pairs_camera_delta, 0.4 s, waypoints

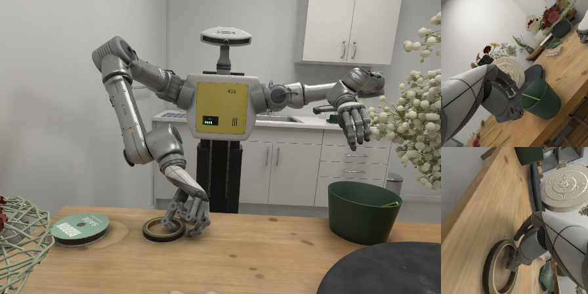R -88 193 646, -25 91 -32, 92 13 -36, 14, tips 16 29 122, 18 72 124, 7 47 80, -11 44 72. L 371 -12 804, 5 94 -34, 25 31 92, 39, tips 14 -23 134, 25 -79 135, 6 -78 135, -11 -79 131. Camera 345, 5 -97 -23

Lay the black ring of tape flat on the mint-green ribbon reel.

R: position x=+0 y=+0 z=+0 grip=-7 thumb thumb_x=+1 thumb_y=+5 thumb_z=+0 index index_x=+0 index_y=-5 index_z=+0 middle middle_x=-1 middle_y=+0 middle_z=+0 ring ring_x=+0 ring_y=+0 ring_z=+0 | L: position x=+1 y=+0 z=+0 rotation rx=-0.1 ry=-0.1 rz=+0.4 thumb thumb_x=+0 thumb_y=+1 thumb_z=+0 middle middle_x=+0 middle_y=+0 middle_z=+0 ring ring_x=+0 ring_y=+0 ring_z=+0
